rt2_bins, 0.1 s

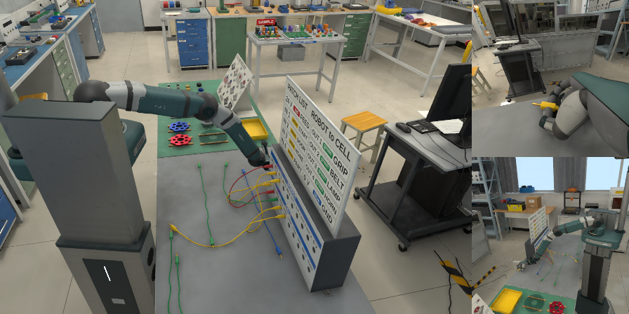R 440 -632 -3, 67 -17 -72, -25 -97 0, 1, tips 19 35 106, 20 58 108, 6 44 63. Base. Camera -725 -462 889, 81 5 -58, 7 -100 1

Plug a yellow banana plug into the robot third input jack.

0 128 128 136 129 123 124 255 128 125 129 128 129 129 128 129 127 128 128 128
